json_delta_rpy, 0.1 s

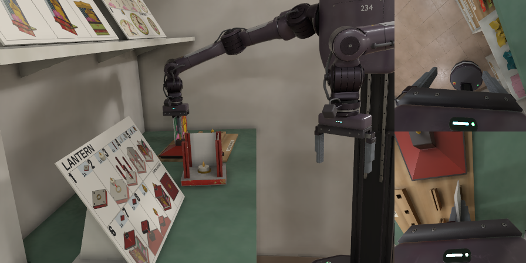R 295 -738 72, 0 0 -100, 54 -84 0, 2. L 503 143 160, 0 0 -100, 0 -100 0, 110. Base. Camera 1336 541 479, -65 -72 -25, -73 68 -7

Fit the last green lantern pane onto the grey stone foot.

{"right": {"position": {"x": -0.2, "y": 1.6, "z": 6.6}, "rotation": {"roll": 0.0, "pitch": 0.0, "yaw": -0.7}, "grip": 0.00}}
